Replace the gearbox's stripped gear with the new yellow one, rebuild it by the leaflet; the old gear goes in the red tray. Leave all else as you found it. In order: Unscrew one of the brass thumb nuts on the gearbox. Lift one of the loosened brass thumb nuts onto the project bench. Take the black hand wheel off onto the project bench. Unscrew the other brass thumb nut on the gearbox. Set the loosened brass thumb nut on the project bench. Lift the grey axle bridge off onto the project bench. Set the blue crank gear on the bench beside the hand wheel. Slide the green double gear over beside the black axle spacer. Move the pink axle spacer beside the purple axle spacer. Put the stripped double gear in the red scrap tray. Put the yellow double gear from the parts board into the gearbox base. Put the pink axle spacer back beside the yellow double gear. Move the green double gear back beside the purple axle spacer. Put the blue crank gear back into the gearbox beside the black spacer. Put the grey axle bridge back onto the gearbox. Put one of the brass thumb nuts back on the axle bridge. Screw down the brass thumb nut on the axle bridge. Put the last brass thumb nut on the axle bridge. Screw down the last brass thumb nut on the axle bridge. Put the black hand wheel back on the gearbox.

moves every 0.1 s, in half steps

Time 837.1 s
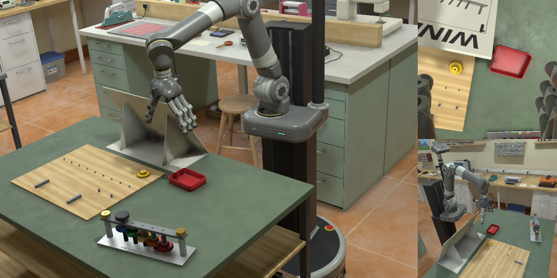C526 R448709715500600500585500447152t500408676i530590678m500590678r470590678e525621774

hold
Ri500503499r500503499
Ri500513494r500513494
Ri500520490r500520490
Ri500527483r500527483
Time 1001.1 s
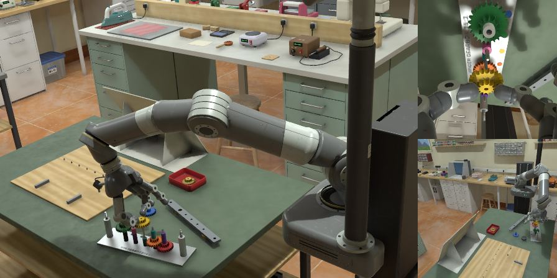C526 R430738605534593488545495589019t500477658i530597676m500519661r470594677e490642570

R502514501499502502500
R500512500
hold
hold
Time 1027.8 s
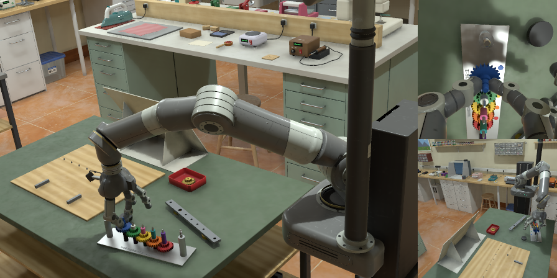C526 R415743613502600504547495588006t500481675i530596676m500511678r470595676e493638564

Rt500475508i500497501m500515505r500498501
Rt500448507i500496501m500550508r500497501
Rt500436501i500497502m500575501r500497502
Rt500449494i500498501
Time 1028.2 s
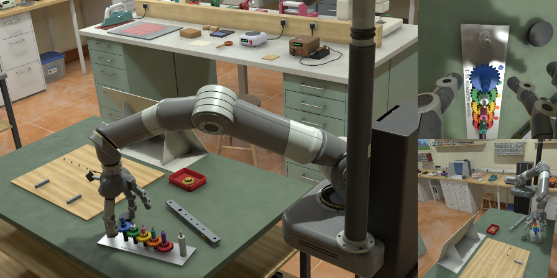C526 R415743613502600504547495588094t500439685i530592677m500556686r470592677e493638564

Rt500469492m500532493
Rt500485494m500514495
Rm500506497
R502496501t500501498i500496500m500499498r500496500
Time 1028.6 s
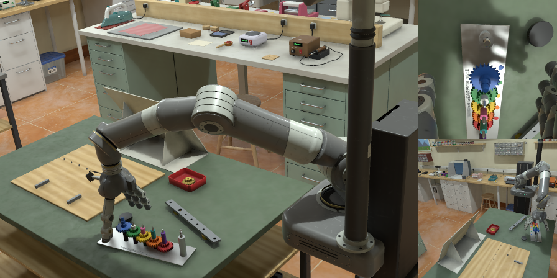C526 R415743613502600504547495588152t500409677i530590678m500589679r470591678e493638564

R502480501t500510499i500488500m500489499r500488500
R504464501500502500500t500510499i500488500m500489500
R519450507500506500500t500509499i500489500m500489500r500490500e520474492
R540446514500512500500t500508499i500489499m500489499r500490499e529462491
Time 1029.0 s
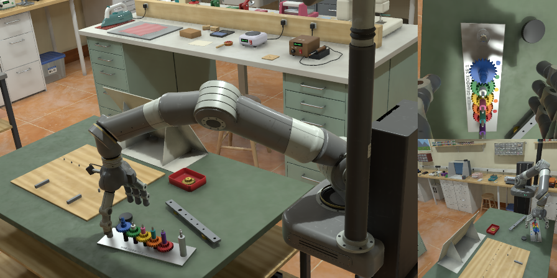C526 R417736614502600504549495587134t500419676i530576678m500577678r470578679e496634563

R566460523498518499500t500507500i500489500m500489500r500489500e537452492
R587480531498524499500t500506500i500489500m500489500r500489500e541450493
R594496533497526501500t500507500i500488500m500488500r500488500e542454494
R596500534498528499500t500508500i500488500m500488500r500489500
